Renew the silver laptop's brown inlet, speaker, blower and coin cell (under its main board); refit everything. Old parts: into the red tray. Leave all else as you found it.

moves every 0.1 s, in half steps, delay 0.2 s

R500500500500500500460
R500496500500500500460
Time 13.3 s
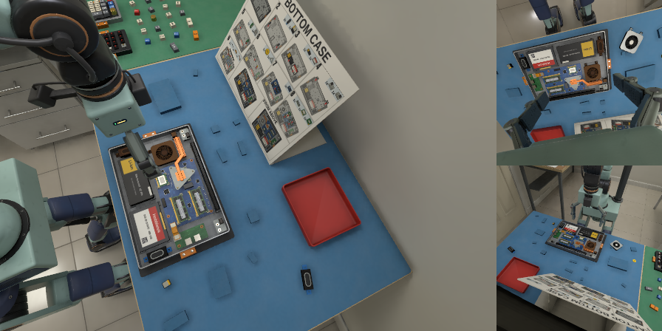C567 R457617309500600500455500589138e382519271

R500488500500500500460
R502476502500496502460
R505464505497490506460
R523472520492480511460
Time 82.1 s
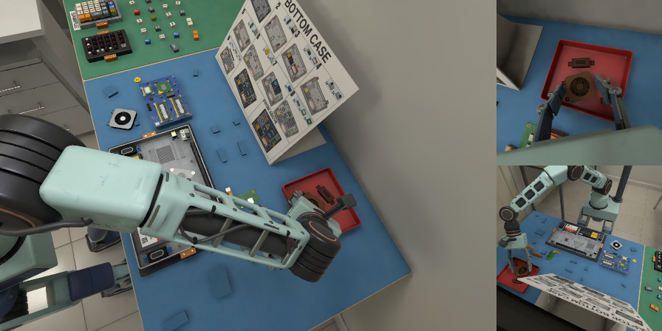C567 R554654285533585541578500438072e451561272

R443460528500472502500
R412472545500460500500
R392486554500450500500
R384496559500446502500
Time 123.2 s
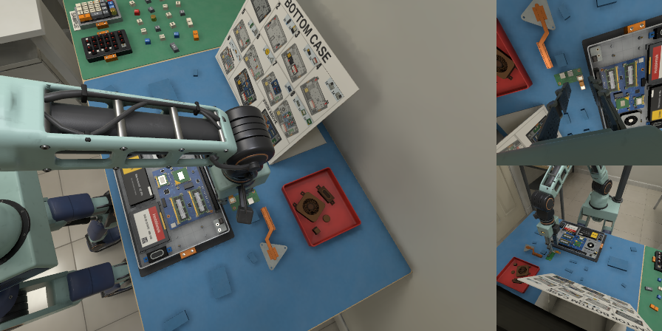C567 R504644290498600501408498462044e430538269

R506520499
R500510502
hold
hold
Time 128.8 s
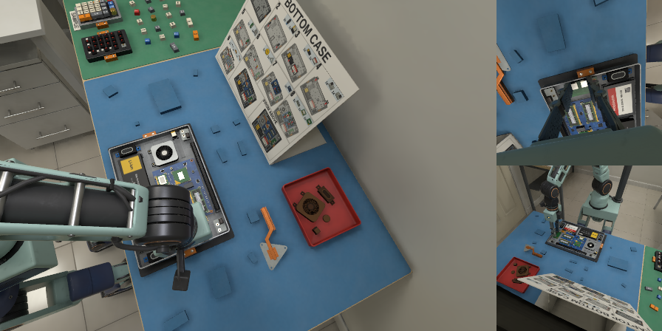C567 R480652265500600499408500461035e411527262

R500502500500500500504
hold
R498500500
hold
hold
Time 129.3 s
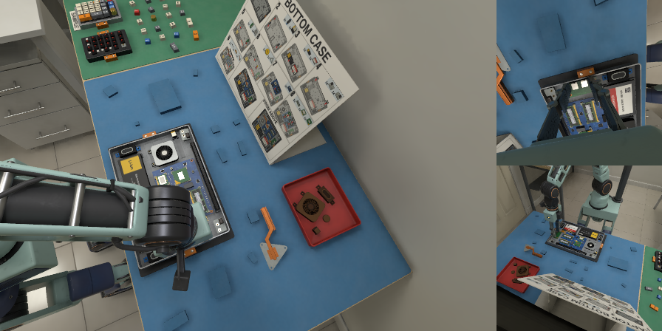C567 R480652265500600499408500461040e411527262

R500496500
R500490500
R500482500
R500478500
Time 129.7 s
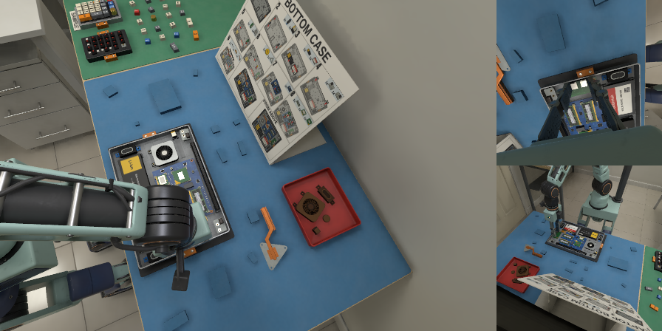C567 R480652265500600499408500461039e411527262

R500482500
R500492500
hold
hold
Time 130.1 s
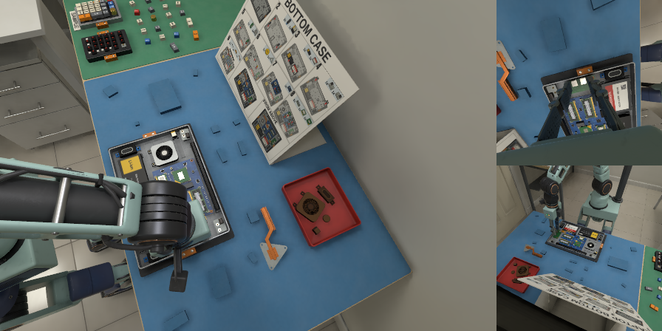C567 R480648265500600499408500461039e409526263

R502492500500500500477
R506484501500502500500
R518478503498510498500
R534476503497522495500
R564480506495538493500
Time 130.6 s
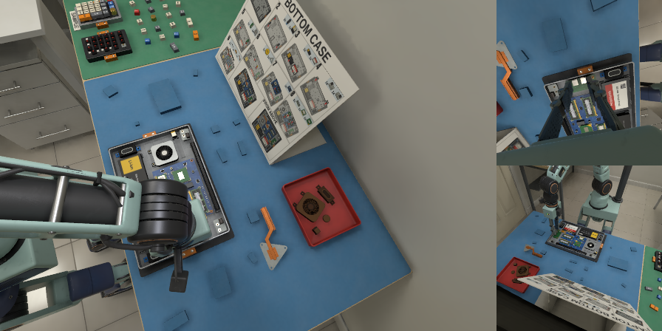C567 R480646265500600499408500461034e408526263

R594486507491552491500
R610494509489560490500
R618498510488566488500
R620508511485566490500
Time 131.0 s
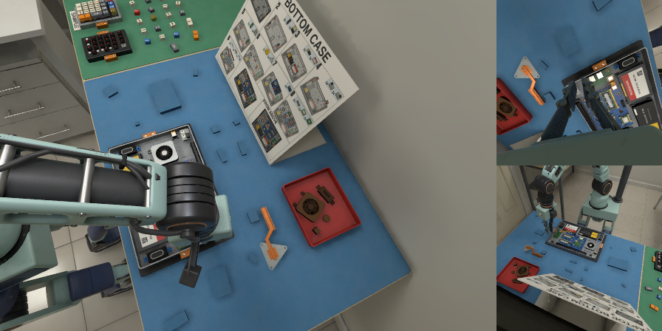C567 R491642266503600496402503482016e415528265

R614518510485564492500
R586532507487552494500
R552542504489538494500
R524536502495520495500
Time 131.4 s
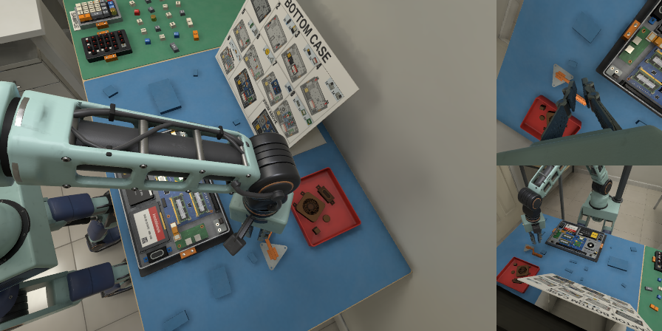C567 R519643268504598482407510535016e435542273

R508526501498506498500
hold
R500504500
hold
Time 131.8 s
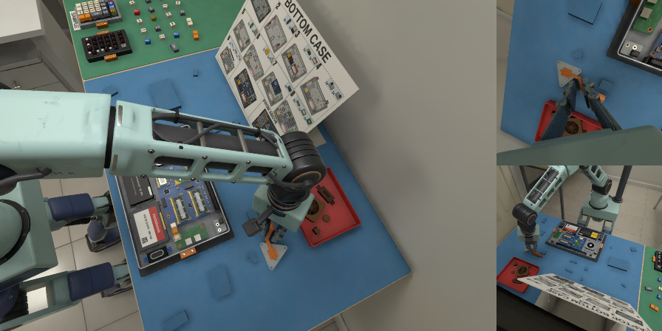C567 R527650269502597476415514551016e443551277

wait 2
R498502498
R497506495500502500500
R496512497
R498516500
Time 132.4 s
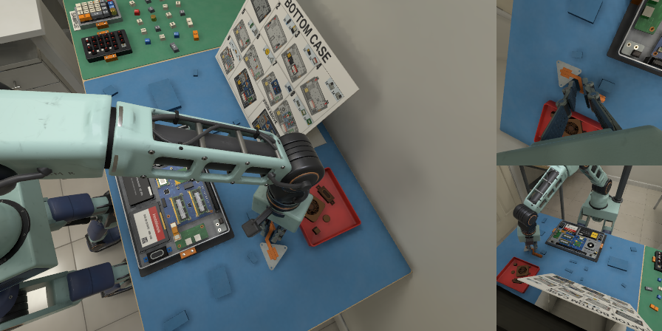C567 R526651269502597476415514550016e443551277

R500514500
R500508500
R500504500
hold
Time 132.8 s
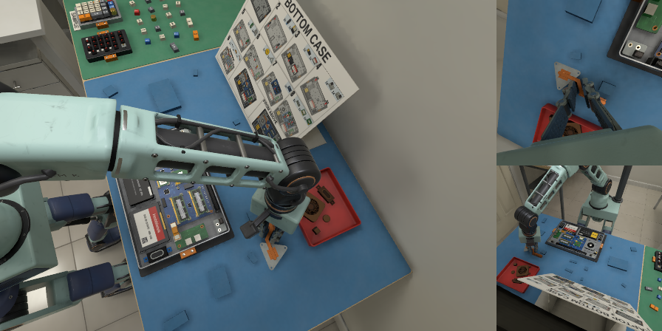C567 R526654268502597476415514551016e444551277

hold
hold
R500500500500500500491
hold
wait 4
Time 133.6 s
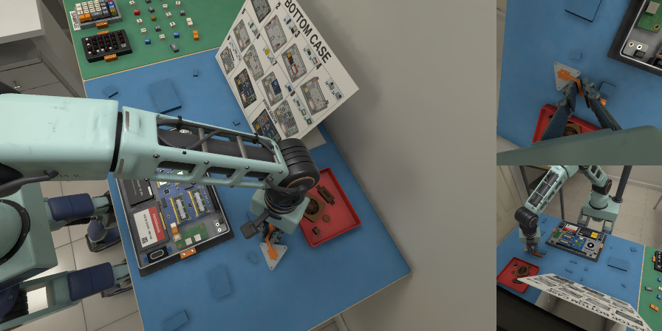C567 R526654268502597476415514551016e444552277

hold
hold
hold
R500500500500500500497
hold
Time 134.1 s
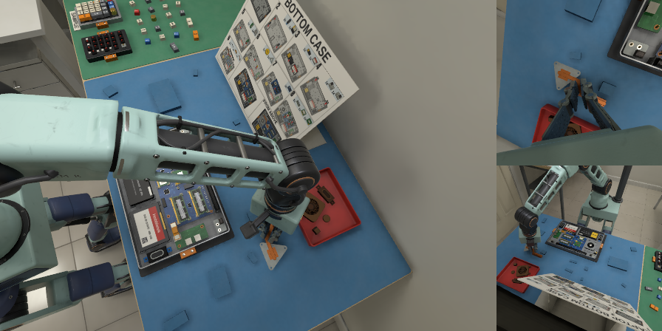C567 R526654268502597476415514551008e444552277

hold
R500482500
R498462502
R486450510
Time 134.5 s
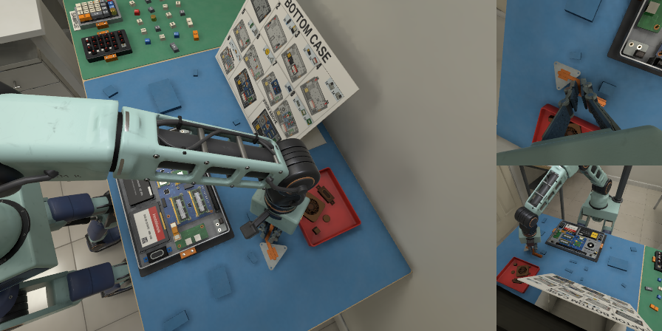C567 R526654268502597476415514551008e444552277

R472450524497500504500
R446460546497500508500
R423476565496500510500
R411488575496500510500
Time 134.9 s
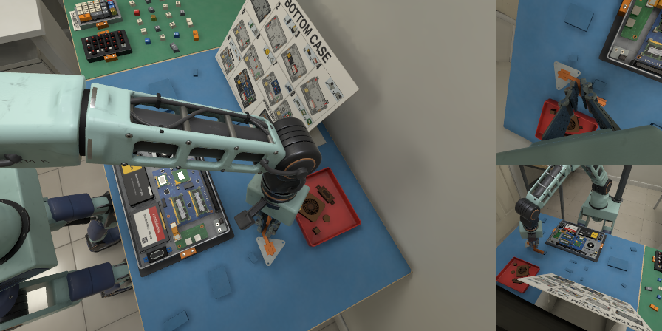C567 R522644272501597475415514551008e440547278

R409496577496500512500
R409502577496500512500
R407502579496500512500
R409500577496500512500
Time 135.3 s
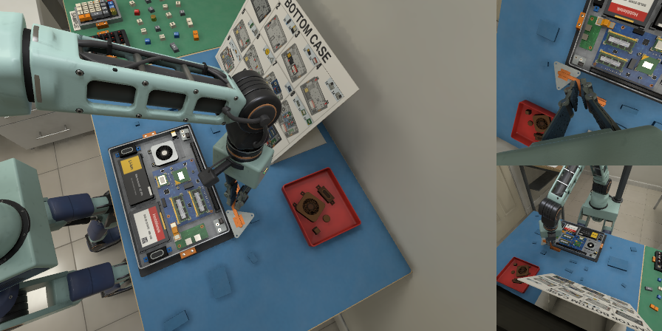C567 R503641288494596473414509550008e430540284

R409500577496500512500
R409502577496500512500
R414508574496500512500
R430516558496500510500
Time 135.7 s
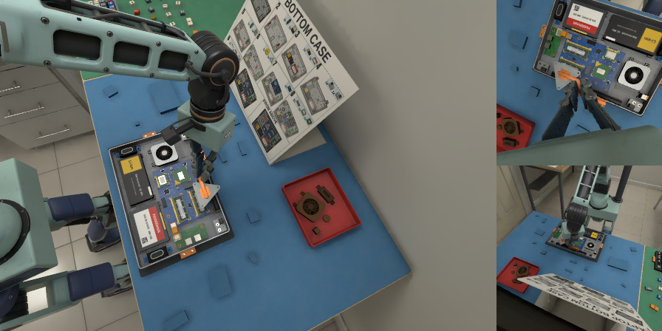C567 R482642305487594469413505550008e422536290

R447524544499500508500
R472526524
R491522509
R500512500
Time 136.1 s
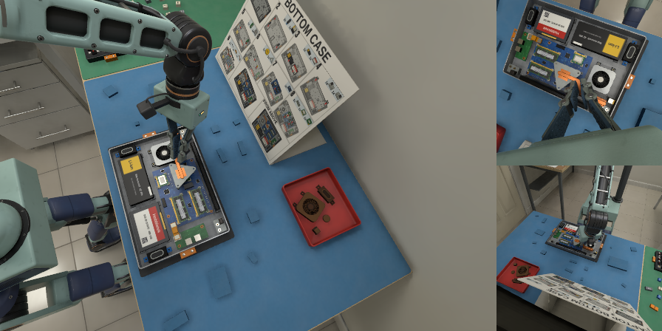C567 R468645317482593467413501550008e419536295

hold
hold
hold
hold
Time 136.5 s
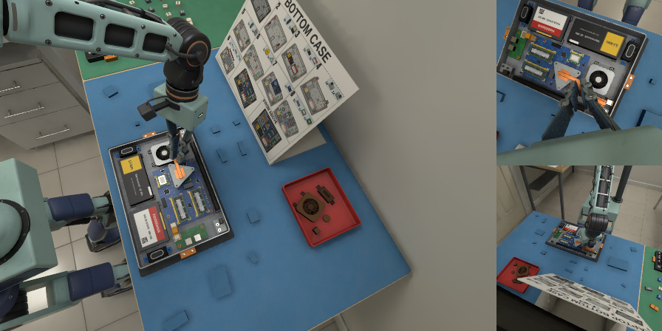C567 R468648317482593467413500550008e420537296

R500502498
R501504496502498502500
R500504498
R500504500
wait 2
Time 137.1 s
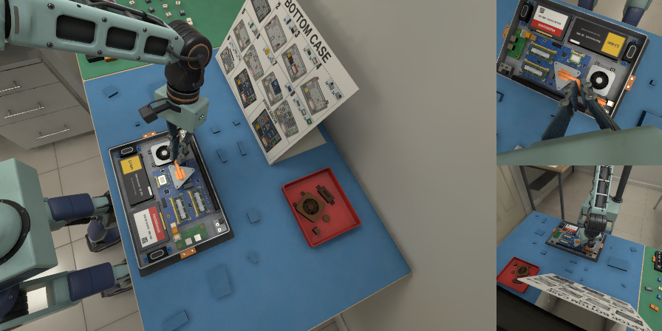C567 R468648317481593468413499549008e421537296

hold
R500506498
R500510498
R502510498502500502500
R502508500
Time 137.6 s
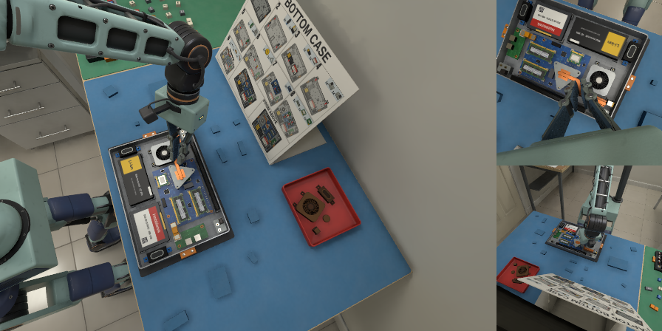C567 R468649317481593468413499549008e421537296

R500506500500500500500
hold
hold
R500500500
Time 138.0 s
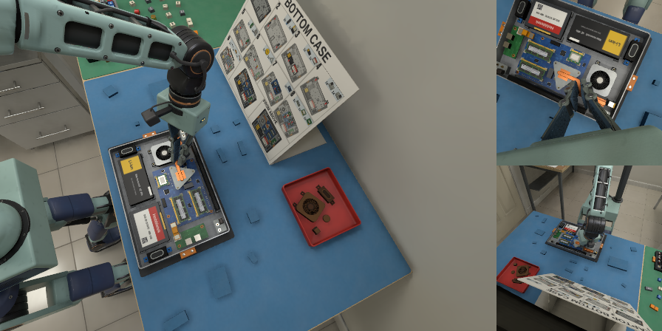C567 R468651317480593468413498549008e422538296

hold
hold
hold
R500500500500500500505
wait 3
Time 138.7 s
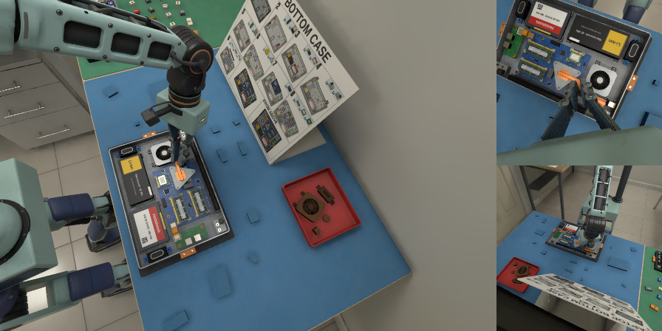C567 R468651317480593468413498549011e422537296

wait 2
R500496500
R500492500
R500488500
R500486500
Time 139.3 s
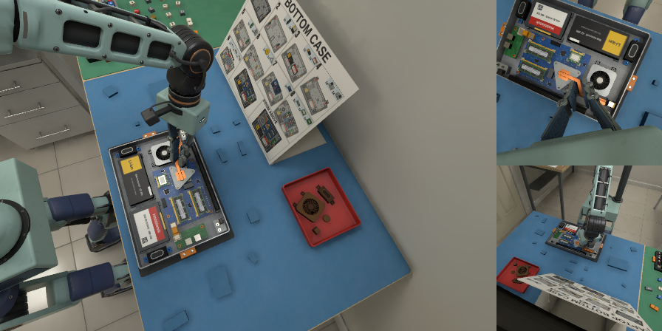C567 R468650317480593468413498549013e422537296

R500486500
hold
hold
R500500500
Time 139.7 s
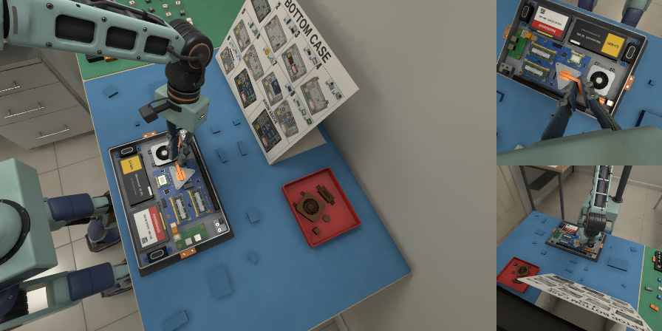C567 R468647317480593468413498549013e421536296

hold
R498490500500500500540
R498466498500500500540
R494440497500500500540
R488418496500500500540
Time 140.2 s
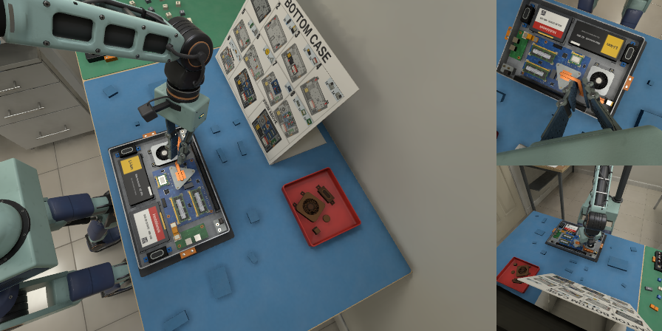C567 R468646317480593468413498549019e420536295

R485404494500500500540
R479402491500500500540
R479414491500500502540
R483438493500500502540
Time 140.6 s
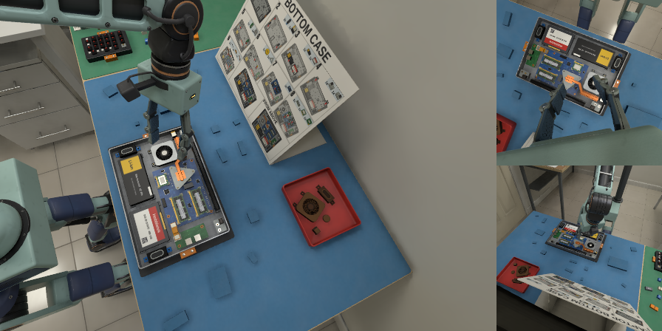C567 R466627316481593469413498549073e413531291

R491460495498502502540
R494482497498502502530
hold
hold
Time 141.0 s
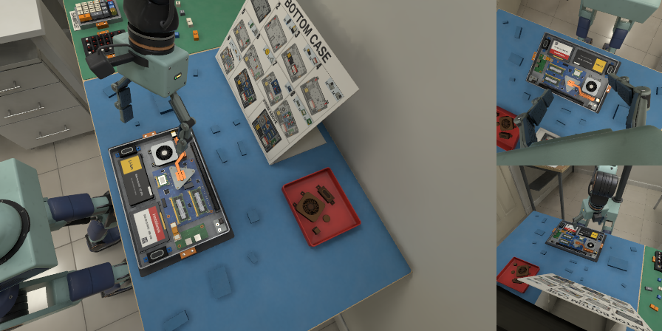C567 R462615314480593469413498549129e406527287

R505520493500500500460
R513542484500500500460
R518562474498500500460
R521576471498500498460
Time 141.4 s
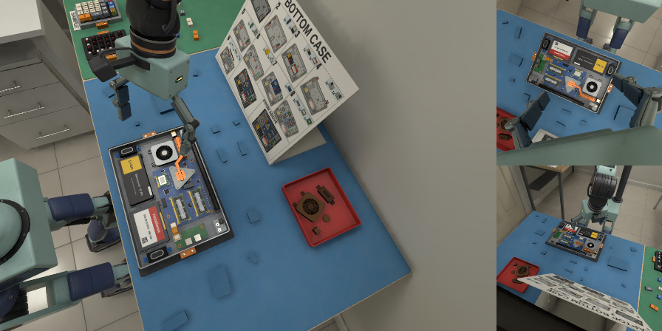C567 R463617313480593469413498549132e407527287

R521584471500500498460
R520582473500500498460
R516570478498500498460
R510556485498500498460
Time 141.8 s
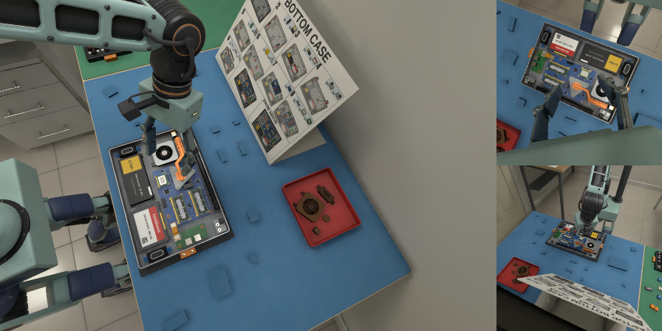C567 R467634307480593468413499550077e412530288

R503538492500500498460
R502524498500500498466
hold
hold
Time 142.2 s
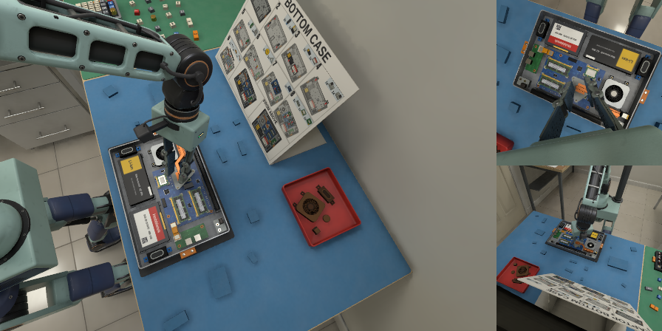C567 R469645304481593467413500550019e418533290

hold
hold
hold
R500506500
R500512500
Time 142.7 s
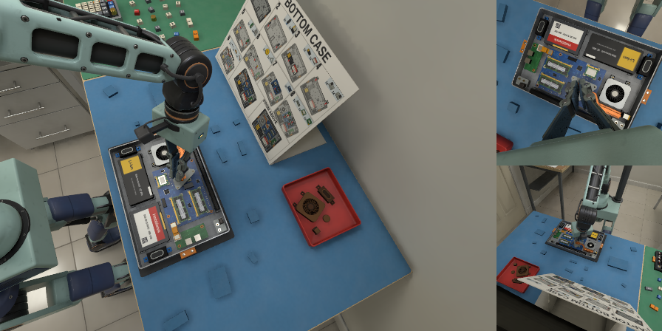C567 R469646304482593467413500550004e418533290

R500514500
R500510500
R500508500
R500506502
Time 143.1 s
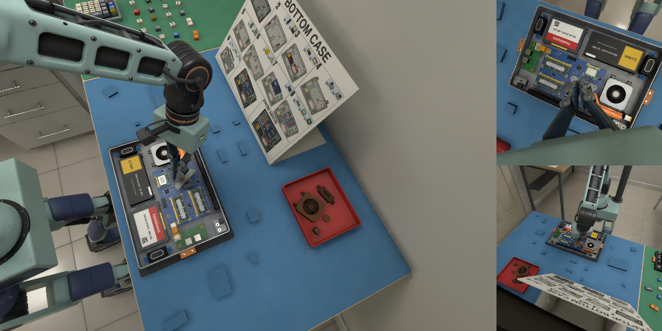C567 R469648304481593467413500550004e419534291

R500504502
hold
hold
R498474500502500500540
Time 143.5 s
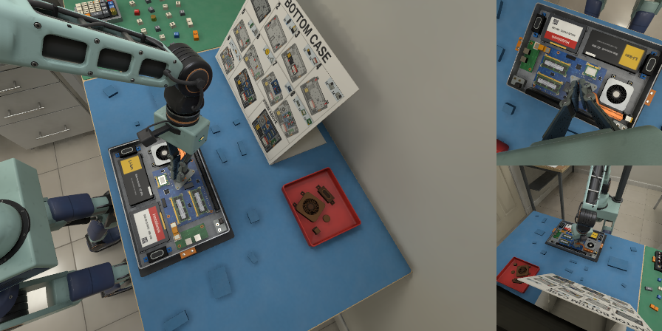C567 R469649304482593467413500550004e419534291

R496446497502500500540
R491420495500500500540
R485406494500500500540
R481402493500500500540
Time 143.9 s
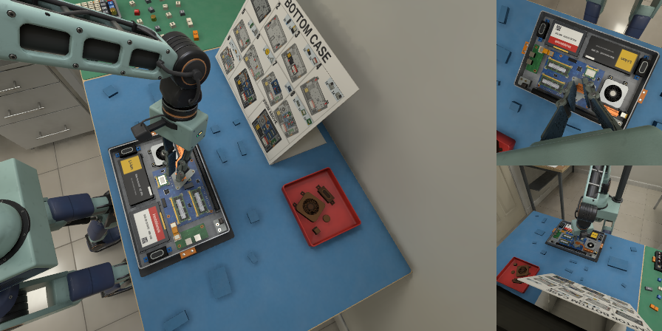C567 R469641304482593468413500550023e416532290

R477406490498500502540
R481430491498500502540
R487454494500500502540
R494476497500500502540
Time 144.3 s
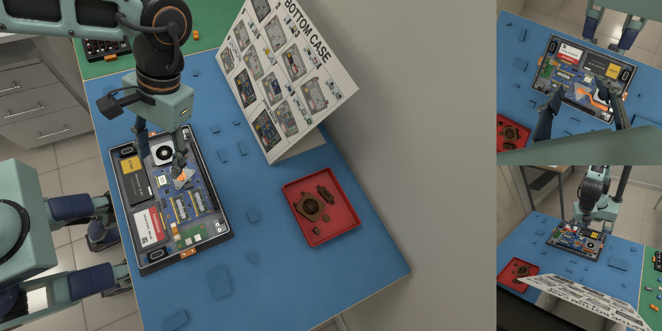C567 R464621302482593468413500549080e406526284

R500494500498500502537
R500502500
R500502500500500500500
hold
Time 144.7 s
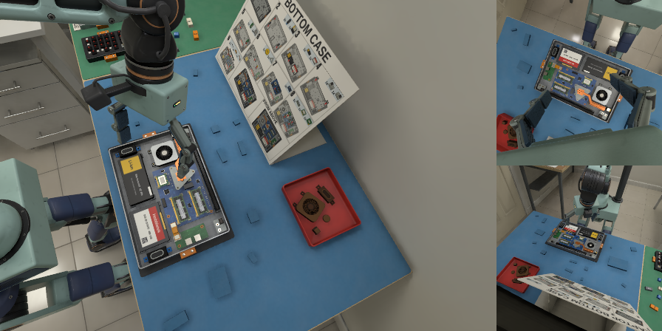C567 R463617302482593467413500549129e403525283

hold
hold
hold
hold
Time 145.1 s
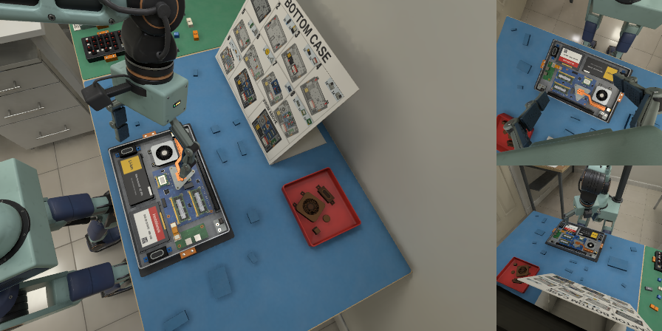C567 R463617302482593468413500549138e403525283

hold
hold
hold
hold
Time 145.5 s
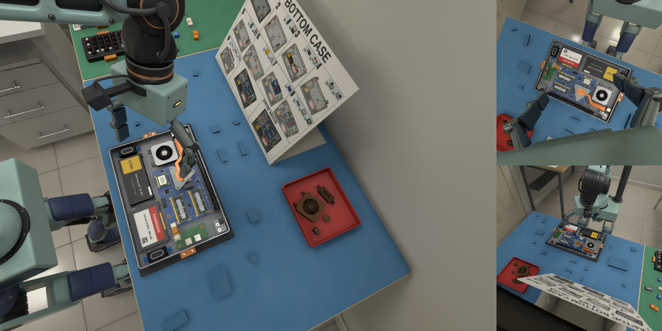C567 R463617302482593467413500549138e403525283

hold
hold
hold
hold
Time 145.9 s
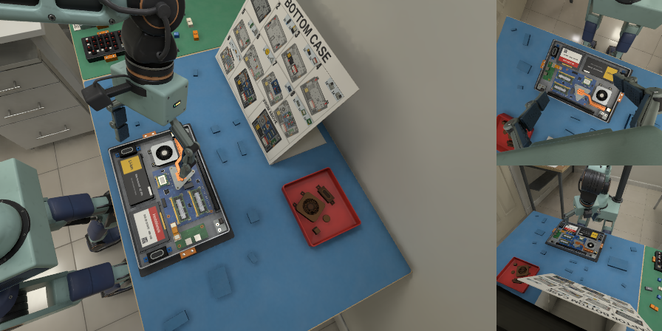C567 R463617302482593467413500549138e403525283

done
